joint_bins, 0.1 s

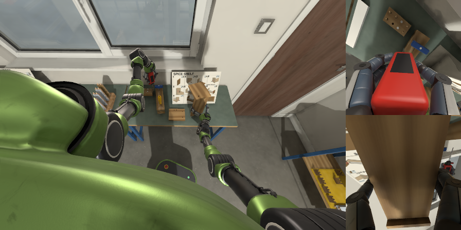R joints -23 18 34 -149 -43 67, 665 37 131, 73 68 1, -68 73 0, 116, tips 0 -68 146, 12 65 147, -12 65 147. L joints 28 41 61 32 -84 119, 675 473 252, -5 3 -100, 82 -57 -6, 35, tips 0 25 144, 12 -27 146, -12 -26 146. Torso joints 708. Base. Camera 94 28 955, 43 19 -88, 40 -92 0

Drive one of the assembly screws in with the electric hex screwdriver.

128 128 128 128 128 128 204 128 128 128 128 128 128 128 128 128 131 135 113 121 146 145 41 128 128 128 128 128 128 128 128 128 128 128 128 128
